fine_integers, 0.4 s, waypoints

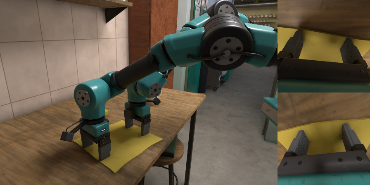R 722 60 16, 1 1 -100, -84 54 -1, 77. L 829 222 16, 0 0 -100, 83 -55 0, 86. Camera 596 718 382, 17 -94 -31, -98 -18 0
72193,6027,1647,-14991,27451,24,7652,82919,22233,1641,-27675,-14823,-53,8647

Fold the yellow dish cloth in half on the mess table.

72172,6021,1360,-14886,27559,-88,5777,82915,22235,1283,-27721,-14790,51,7828
